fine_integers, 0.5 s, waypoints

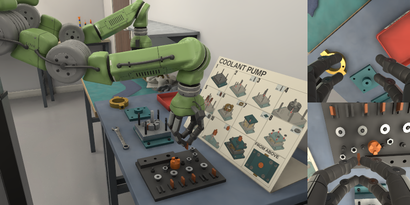R 551 -237 88, -2 10 -100, -98 -18 0, 1, tips 18 -8 146, 18 9 146, -18 6 146, -18 -6 146. L 480 285 170, 0 0 -100, 89 -46 0, 55, tips 19 35 146, 18 -36 146, -18 -35 147, -18 35 146. Base. Camera 369 -899 481, 13 92 -38, 99 -14 -1
55095,-23737,8819,-23631,19685,1179,58,1843,-754,14635,1842,904,14628,-1842,572,14610,-1842,-572,14608,47973,28549,17030,-26796,-16388,-43,5473,1867,3506,14623,1842,-3566,14640,-1842,-3514,14660,-1842,3527,14612,0,0,0

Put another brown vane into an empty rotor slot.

49863,-10046,11502,-23412,19487,1958,42,1843,-81,14344,1842,17,14242,-1842,-329,14168,-1842,328,14166,48003,28599,17014,-26805,-16395,-60,5466,1871,3485,14619,1842,-3619,14630,-1842,-3489,14656,-1842,3538,14617,7,-8,-2
